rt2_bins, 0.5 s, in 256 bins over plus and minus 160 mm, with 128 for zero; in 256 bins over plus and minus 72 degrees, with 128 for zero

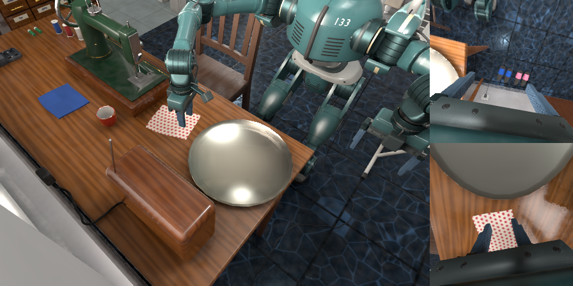R 593 -163 831, 0 0 -100, 94 34 0, 42. L 426 343 915, 0 0 -100, 0 100 0, 110. Camera 984 277 1467, -47 -38 -80, -65 76 1

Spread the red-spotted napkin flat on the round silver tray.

0 134 134 117 128 128 128 157 128 128 128 128 128 128 0
